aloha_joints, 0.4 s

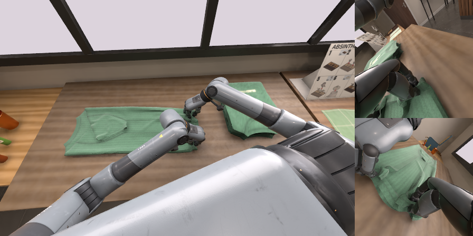R joints 0 58 -18 117 79 -63 -47, 446 -244 20, 1 0 -100, 30 95 0, 4, tips 17 35 125, 24 55 126, 6 55 125, -13 48 122. L joints 27 9 -67 107 45 -72 -26, 295 -188 20, 0 0 -100, 30 95 0, 4, tips 16 -33 124, 24 -52 125, 6 -53 125, -13 -49 122. Torso joints 674. Base. Head -22 58. Camera 112 -25 614, 49 -20 -85, -38 -93 0
[0.478, 0.163, -1.172, 1.866, 0.792, -1.253, -0.460, 0.04, 0.016, -0.033, 0.124, 0.024, -0.052, 0.125, 0.006, -0.053, 0.125, -0.013, -0.049, 0.122, 0.002, 1.005, -0.313, 2.038, 1.387, -1.101, -0.822, 0.04, 0.017, 0.035, 0.125, 0.024, 0.055, 0.126, 0.006, 0.055, 0.125, -0.013, 0.048, 0.122, 0.674, 0.000, 0.000, 0.000, -0.385, 1.011]

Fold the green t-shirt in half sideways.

[0.532, 0.197, -1.164, 1.916, 0.840, -1.265, -0.418, 0.00, 0.020, -0.063, 0.112, 0.023, -0.035, 0.118, 0.006, -0.045, 0.121, -0.013, -0.048, 0.121, 0.043, 1.012, -0.306, 2.042, 1.401, -1.134, -0.787, 0.00, 0.020, 0.065, 0.112, 0.023, 0.038, 0.119, 0.006, 0.046, 0.121, -0.013, 0.048, 0.121, 0.674, 0.000, 0.000, 0.000, -0.385, 1.011]
